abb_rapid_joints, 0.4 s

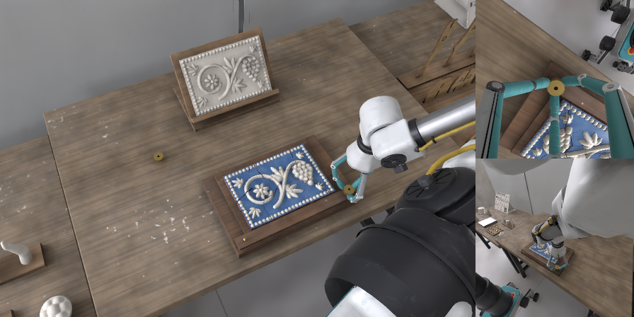R joints 31 101 -86 134 52 -47 -28, 232 -470 58, 0 0 -100, 23 97 0, 20, tips 0 -15 199, 15 9 199, -14 8 199. Torso joints 506. Base. Camera 51 97 997, 40 -37 -84, -68 -73 0
MoveAbsJ [31.3,100.8,-86.0,133.9,52.1,-46.9,-27.5], vmax, fine, tool0;
g_MoveTo 19.6;
Set_thumb [0.0,-14.9,198.9];
Set_index [15.4,9.1,199.4];
Set_middle [-13.7,7.7,198.8];
Set_torso [505.7];
Set_base [0.0,0.0,0.0];

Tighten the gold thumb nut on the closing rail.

MoveAbsJ [34.0,100.9,-88.8,134.2,51.9,-46.9,26.1], vmax, fine, tool0;
g_MoveTo 24.5;
Set_thumb [0.0,11.4,188.4];
Set_index [-19.5,-11.5,182.1];
Set_middle [20.0,-7.7,182.8];
Set_base [-0.1,0.1,0.0];
